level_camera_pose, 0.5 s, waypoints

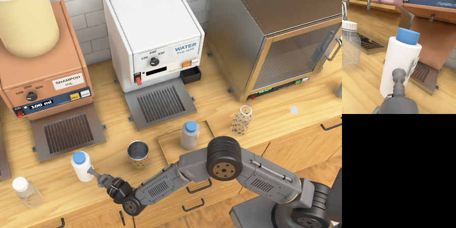R -231 1192 477, -84 0 55, 48 -47 74, 0. Base. Camera 1319, 3 86 51, 100 -4 0
R442798369416500555548453574000 B500500500

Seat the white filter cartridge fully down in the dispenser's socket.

R450775371416500555549453574000
